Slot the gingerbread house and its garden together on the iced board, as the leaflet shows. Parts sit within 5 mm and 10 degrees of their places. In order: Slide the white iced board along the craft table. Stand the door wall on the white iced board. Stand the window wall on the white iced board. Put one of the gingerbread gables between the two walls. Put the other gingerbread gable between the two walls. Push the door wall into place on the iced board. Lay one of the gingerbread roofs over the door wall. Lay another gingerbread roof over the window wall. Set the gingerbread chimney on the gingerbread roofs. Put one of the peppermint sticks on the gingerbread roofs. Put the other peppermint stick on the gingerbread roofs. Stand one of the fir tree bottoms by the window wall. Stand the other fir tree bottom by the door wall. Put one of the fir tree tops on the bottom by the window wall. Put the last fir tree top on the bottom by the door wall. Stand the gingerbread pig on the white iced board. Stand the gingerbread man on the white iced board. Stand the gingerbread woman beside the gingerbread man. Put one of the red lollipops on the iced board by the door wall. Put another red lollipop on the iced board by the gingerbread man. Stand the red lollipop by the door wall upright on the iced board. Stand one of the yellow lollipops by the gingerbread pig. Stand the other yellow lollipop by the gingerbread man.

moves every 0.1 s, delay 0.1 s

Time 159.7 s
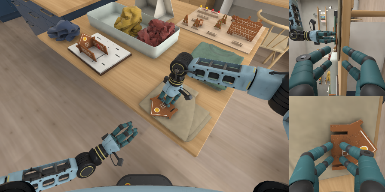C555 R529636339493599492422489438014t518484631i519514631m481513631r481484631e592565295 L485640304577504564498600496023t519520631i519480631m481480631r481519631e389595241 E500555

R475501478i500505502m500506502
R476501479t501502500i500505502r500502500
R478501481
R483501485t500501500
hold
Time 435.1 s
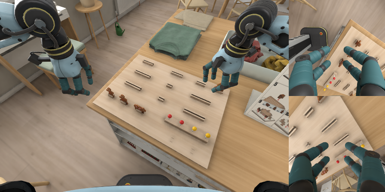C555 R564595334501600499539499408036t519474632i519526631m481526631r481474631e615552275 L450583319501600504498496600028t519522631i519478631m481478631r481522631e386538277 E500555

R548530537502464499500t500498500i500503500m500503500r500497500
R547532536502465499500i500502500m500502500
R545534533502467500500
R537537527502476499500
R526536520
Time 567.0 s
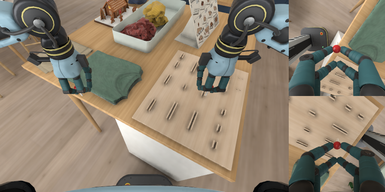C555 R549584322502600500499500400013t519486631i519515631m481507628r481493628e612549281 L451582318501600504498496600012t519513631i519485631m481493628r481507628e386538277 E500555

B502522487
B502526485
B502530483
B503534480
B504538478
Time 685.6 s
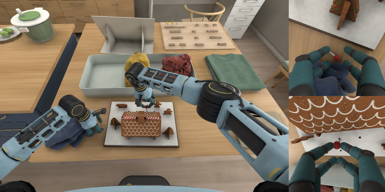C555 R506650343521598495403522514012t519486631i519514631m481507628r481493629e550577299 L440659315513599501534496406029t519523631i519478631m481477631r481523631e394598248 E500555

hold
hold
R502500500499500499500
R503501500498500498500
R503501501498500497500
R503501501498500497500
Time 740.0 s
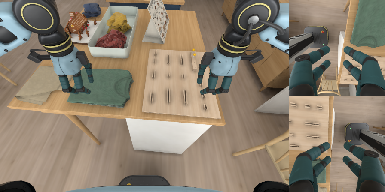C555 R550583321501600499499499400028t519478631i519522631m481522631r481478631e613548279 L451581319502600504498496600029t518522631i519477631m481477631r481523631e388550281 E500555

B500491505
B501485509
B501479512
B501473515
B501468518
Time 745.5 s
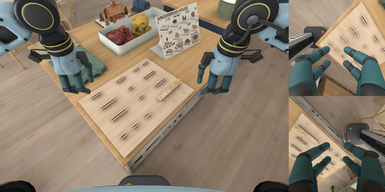C555 R551582322502600500499500400028t519478631i519522631m481522631r481478631e614548280 L452581321503600504498496600029t518522631i519477631m481477631r481523631e389550282 E500555

B544455500
B545454500
B543456500
B539461500
B534466500
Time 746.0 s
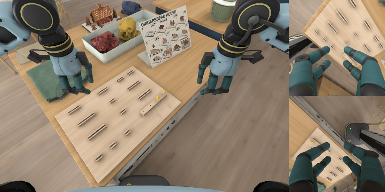C555 R550583321501600499499499400028t519478631i519522631m481522631r481478631e610548276 L451581319502600504498497600029t518522631i519477631m481477631r481523631e385550278 E500555

B527473500
B518482500
B509491500
B506491503
B511482510
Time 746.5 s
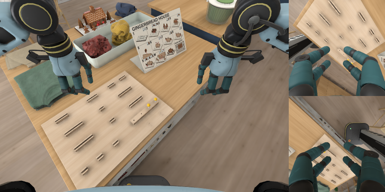C555 R549583320501600499499499400028t519478631i519522631m481522631r481478631e611548277 L451581318502600503498497600029t518522631i519477631m481477631r481523631e386550279 E500555

B518471516
B522465519
B520467516
B514478511
B506489508
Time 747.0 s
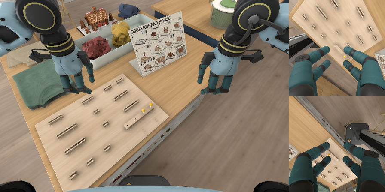C555 R550584321501600499499499400028t519478631i519522631m481522631r481478631e609548276 L451581319501600503498497600029t518522631i519477631m481477631r481523631e385550279 E500555

B504486518
B507474535
B511461549
B513456553
B512459549
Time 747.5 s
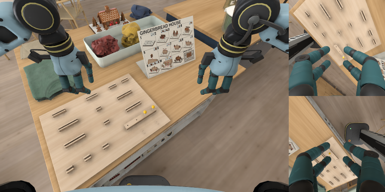C555 R551582322502600500499500400028t519478631i519522631m481522631r481478631e615548278 L453581320503600504498496600029t518522631i519477631m481477631r481523631e390550284 E500555

B509470536
B504485518
hold
hold
hold
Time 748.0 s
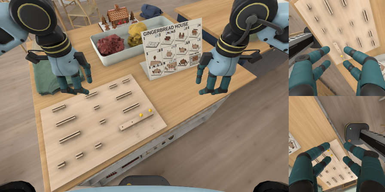C555 R549583321502600499499499400028t519478631i519522631m481522631r481478631e612548279 L450581319502600504498496600029t518522631i519477631m481477631r481523631e387550279 E500555

hold
hold
hold
hold
hold
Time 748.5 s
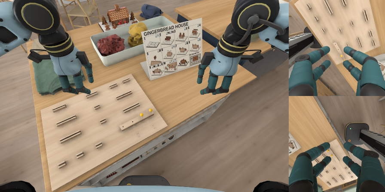C555 R550583321501600499499499400028t519478631i519522631m481522631r481478631e612548279 L451581319502600503498497600029t518522631i519477631m481477631r481523631e387550280 E500555

hold
hold
hold
hold
R500503499e499504501 L500503499e501504501
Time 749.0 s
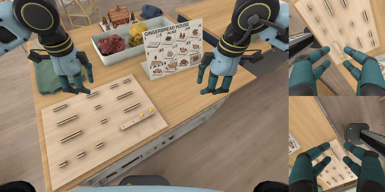C555 R550583321501600499499499400028t519478631i519522631m481522631r481478631e613548279 L451581319502600504498496600029t518522631i519477631m481477631r481523631e388550281 E500555

R499510498e499511501 L499510498e500511501
R499518498e499520501 L499519498e500519501
R500526499e500527501 L500527499e500528501
R501533499e500530500 L500533499e500530500
R501534499e500530500 L501533499e500530500
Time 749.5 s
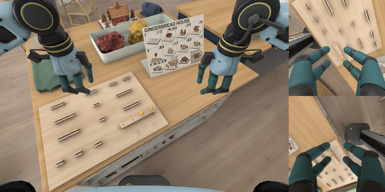C555 R550583321501600499499499400028t519478631i519522631m481522631r481478631e613547279 L451582320502600504498496600029t518522631i519477631m481477631r481523631e388549281 E500555

R500530499e500528500 L500529499e500527500
R500527498e500527501 L500526499e500527501
R500525498e499526501 L499525498e501527501
R500525499e499527501 L500526499e501527501
R500524499e499526501 L500525499e501526501
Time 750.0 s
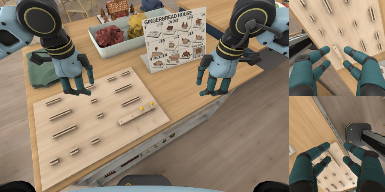C555 R550585321501600499499499400028t519478631i519522631m481522631r481478631e613548279 L451583319502600504498496600029t518522631i519477631m481477631r481523631e388550281 E500555

R500520499e499524502 L500520499e501524502
R500512499e499517502 L500512499e501517502
hold
hold
hold
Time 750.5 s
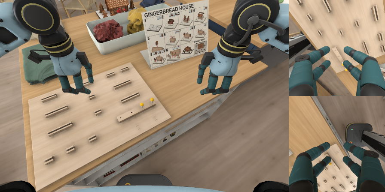C555 R550583321501600499499499400028t519478631i519522631m481522631r481478631e613549279 L451581319502600504498496600029t518522631i519477631m481477631r481523631e388551281 E500555

L519512501500506500500t500501500
L537524505500512500500i500499500m500499500r500501500
L552533508500517500500
L557535510500518500500t500502500m500498500
L559536508501518500500i500499500m500499500r500501500
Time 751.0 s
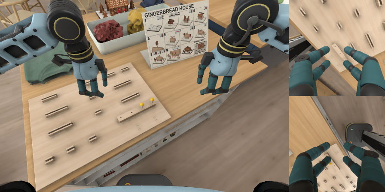C555 R550583322502600499499499400028t519478631i519522631m481522631r481478631e613549279 L463589322502600503511497599030t518523631i519477631m481477631r481523631e394553287 E500555

R500500498 L558536506501519500500i500499500m500499500r500501500
L557537506501519500500i500499500m500499500r500501500e547514525
L556538508501519500500t500501500i500498500r500502500e546512521
L555539509502518499500m500499500r500501500
L552539509502517499500i500499500
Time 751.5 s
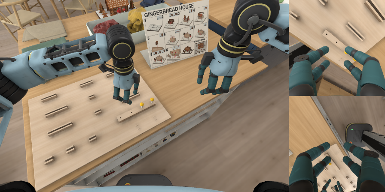C555 R550583321502600499499499400028t519478631i519522631m481522631r481478631e613549279 L487605325502600501537498593034t518525631i519475631m481475631r481525631e413559299 E500555

L542540506501512499500
L531538504
L517527502
L507514500
hold
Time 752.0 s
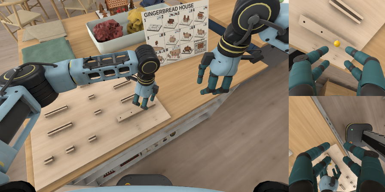C555 R550583321501600499499499400028t519478631i519522631m481522631r481478631e612548279 L502619328502600501549498587035t518526631i519475631m481475631r481525631e429565303 E500555

L499501499
hold
hold
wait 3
L498500500
hold
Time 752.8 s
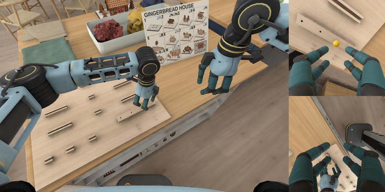C555 R550583321501600499499499400028t519478631i519522631m481522631r481478631e612549279 L502620328503600502549497587035t518526631i519475631m481475631r481525631e429566303 E500555

hold
L499499499
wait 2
L499508498501500500500t500499500i500503499m500503499r500497499
L498517497t500495499i500508498m500509498r500492498
L498521497t500499500i500502500m500503500r500498500
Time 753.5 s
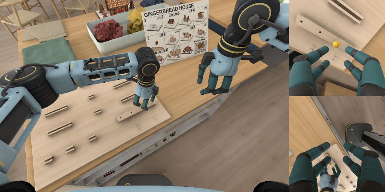C555 R550583321501600499499499400028t519478631i519522631m481522631r481478631e612549279 L502621328502600502549497587033t518525631i519476631m481476631r481524631e429566303 E500555

L498518498t500496499i500506499m500506499r500494499
L498511499t500500501i500498501m500497501r500503501
Lt500500501r500502501
L499501499
hold
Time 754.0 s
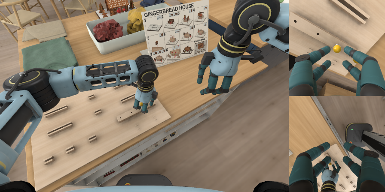C555 R550583321501600499499499400028t519478631i519522631m481522631r481478631e612549279 L501627327502600503549496587029t518523631i519478631m481478631r481522631e429569302 E500555

hold
Lt500489500i500510500m500510500r500490500
Lt500496499i500505499m500505499r500495499
Lt500496500i500503500m500504500r500496500
Lt500495500i500504500m500505500r500495500
Lt500496500r500496500
Lt500496500r500496500
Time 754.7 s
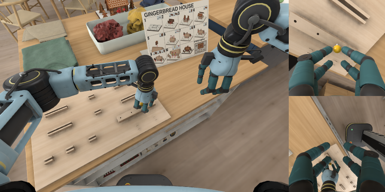C555 R550583321501600499499499400028t519478631i519522631m481522631r481478631e612549279 L501627327502600503549496587017t518516631i519483631m481483631r481517631e429569302 E500555

Lt500498499i500503499m500502499r500498499
Lt500495498i500508497m500506498r500494498
Lt500493497i500510496m500508497r500492497
hold
Lt500493498i500510497m500505498r500495498
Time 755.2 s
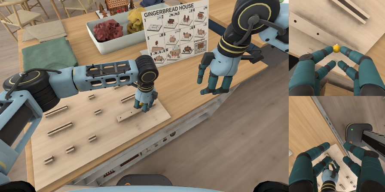C555 R550583321501600499499499400028t519478631i519522631m481522631r481478631e612549279 L501627327502600503549496587013t518514631i519485631m481492629r481508629e429569302 E500555

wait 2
Lt500497498i500505498m500501499r500499499
Lt500500499i500500499m500499500r500501500
Lt500502500i500498500m500498500r500502500
Lt500504500i500497500m500496500r500504500
Lt500503500i500497500
hold
Li500501500m500495501r500505501
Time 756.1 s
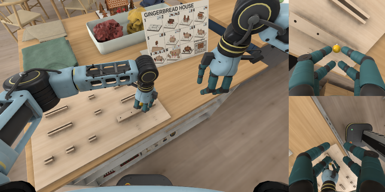C555 R550583321501600499499499400028t519478631i519522631m481522631r481478631e612549279 L501627327502600503549496587020t518517631i519481631m481489629r481511628e429569302 E500555

Li500501500m500494502r500505502
Lt500507500i500495500m500488502r500512502
hold
Lm500492501r500508501
hold
hold
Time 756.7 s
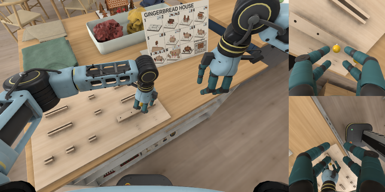C555 R550583321501600499499499400028t519478631i519522631m481522631r481478631e612549279 L501627327502600503549496587030t518524631i519477631m481478631r481522631e429569302 E500555

L499501499
Lr500501500
hold
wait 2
Lt500489500i500512500m500511500r500489500
hold
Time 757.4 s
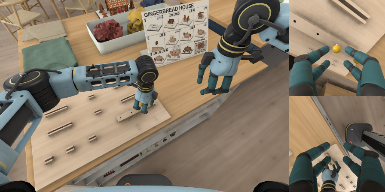C555 R550583321501600499499499400028t519478631i519522631m481522631r481478631e612549279 L501628327502600503549496587032t518524631i519476631m481476631r481524631e429569302 E500555

Lt500492500i500508500m500508500r500492500
Lt500497499i500506498m500506498r500494498
Lt500495498i500510496m500509497r500492497
L500500499m500508497
Lt500494498m500507498r500493498
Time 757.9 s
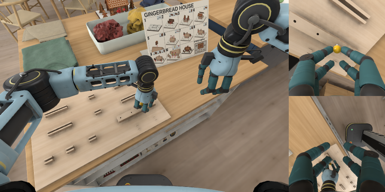C555 R550583321501600499499499400028t519478631i519522631m481522631r481478631e612549279 L501628327502600503549496587014t518516631i519485631m481488630r481512630e429569302 E500555

Lt500493498i500509497
hold
hold
L499497498
L499495498
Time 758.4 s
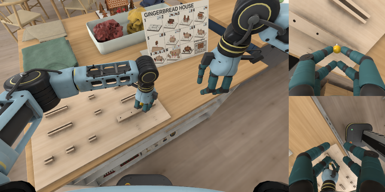C555 R550583321501600499499499400028t519478631i519522631m481522631r481478631e612549279 L501628327502600503549496587013t518515631i519485631m481493628r481507628e429569302 E500555

L499492498
L499488498
L499480498
R496501500t500499500m500501500r500499500 L499471498500499500500
R482511506 L494461498500498500500
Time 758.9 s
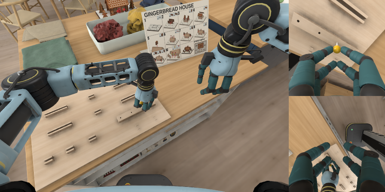C555 R550583321501600499499499400028t519478631i519522631m481522631r481478631e612549279 L501624327503600503549496587013t518515631i519485631m481493629r481507628e429568302 E500555

R465523513i500501500r500498500 L486456496500495500500
R452532518m500501500 L470456494500491500500
R447535520t500499500i500502500m500502500 L455460493500487500500e461482492
R445536520 L444465492500485500500e452484486
R446537519t500498500r500499500 L441467490499484500500e452485482
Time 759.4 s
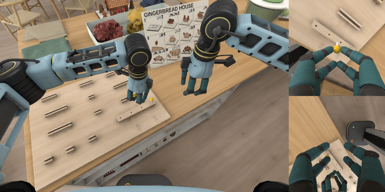C555 R537592327502600498499498400030t519477631i519523631m481523631r481477631e603552289 L493607326503600504541495591013t518515631i519485631m481493629r481507628e420561301 E500555

R446537519502501500500t500499500i500501500m500501500 L441468489499483500500
R447538519t500499500i500501500m500501500r500498500 L441468489499483501500
R448538519t500499500i500501500 L442469489499483501500
R452539518 L442469488499483501500
R461539515 L442469488499483501500
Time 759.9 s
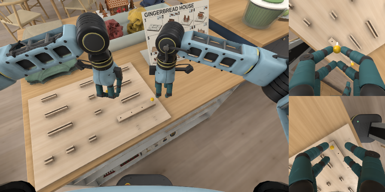C555 R515608336502600498498498400034t519475631i519525631m481525631r481475631e584558300 L469593322502600505518495598013t518515631i519485631m481493629r481507628e400555292 E500555

R472538510 L445471488499484501500
R484526505 L461479491499489501500
hold
L495496498499498501500
R502501500
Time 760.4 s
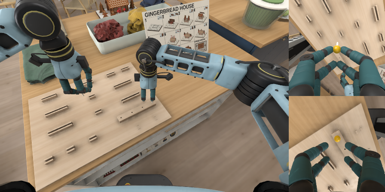C555 R504621340502600499498499400035t519474631i519525631m481525631r481474631e572564303 L450583319501600505499495600013t518515631i519485631m481493629r481507628e388552280 E500555

L501499499
hold
R502504498t500503499i500497499m500496499r500504499
R504513497t500506499i500492498m500491498r500509498
R506520496t500502500i500498500m500497500r500503500
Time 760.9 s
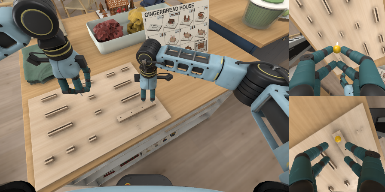C555 R503622340502600500498500400034t519475631i519525631m481525631r481475631e572564302 L450583318501600504498496600013t518515631i519485631m481493629r481507628e387551279 E500555

R505521497t500504499i500493499m500494499r500507498
R503515498t500498501i500503501m500503501r500497501
R501508499
Rt500498501i500504501m500504501
hold
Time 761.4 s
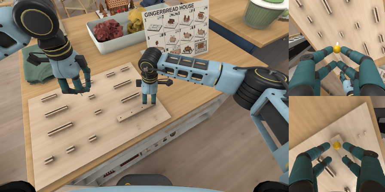C555 R505629340502600500498500400028t519478631i519521630m481521630r481479631e573567302 L450583318501600504498496600013t518515631i519485631m481493629r481507628e387551279 E500555

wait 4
R502499499
hold
hold
hold
R500500500
R499500500
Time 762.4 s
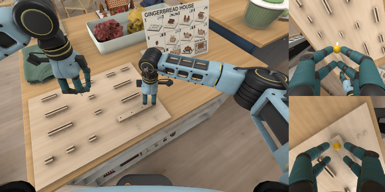C555 R505629340502600500498500400030t519477631i519523631m481523631r481477631e573567302 L450583318501600504498496600013t518515631i519485631m481493629r481507628e387552279 E500555

hold
hold
hold
R501499499t500506500i500495500m500494500r500506500
Rt500503500i500498500m500498500r500502500
Rt500505498i500493498m500493498r500508498
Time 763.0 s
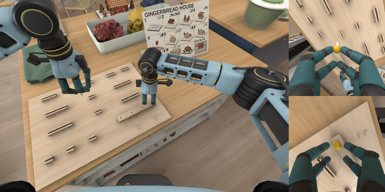C555 R505629340502600500498500400028t519478631i519522631m481522631r481478631e573567302 L450583318501600504498496600013t518515631i519485631m481493629r481507628e387552279 E500555

Rt500506500i500496500m500495500r500505500
Rt500505500
Ri500497501m500497501r500503501
Ri500499500m500496500r500504500
Rt500503499i500496499m500497499r500504499
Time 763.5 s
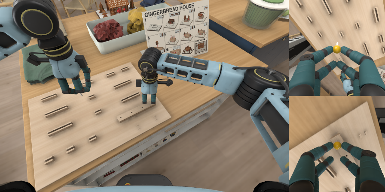C555 R505629340502600500498500400016t519485631i519517631m481515631r481485631e573567302 L450583318501600504498496600013t518515631i519485631m481493629r481507628e387551280 E500555

Rt500506498i500491497m500492497r500508497
Rm500493497r500507497
Rt500507498i500490497m500493497r500507497
hold
hold
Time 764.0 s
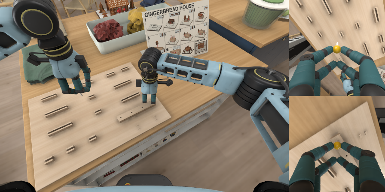C555 R505629340502600500498500400013t519487631i519516631m481507628r481493628e573567302 L450583319501600504498496600013t518515631i519485631m481493629r481507628e387552280 E500555

Rt500503499i500495499m500499500r500501500
Rt500499500i500499500m500501500r500499500
Rt500497500i500502500m500503500r500497500
Rt500495500i500504499m500505500r500495500
hold
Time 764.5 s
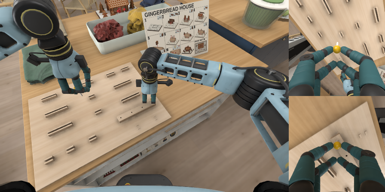C555 R505629340502600500498500400017t519485631i519517631m481509628r481492628e573567302 L450583319501600504498496600013t518515631i519485631m481493629r481507628e387552280 E500555

Ri500502500m500504501r500495501
Ri500499500m500505502r500494502
Rm500506502r500494502
Rt500499500i500499500r500495502
R501500499m500504501
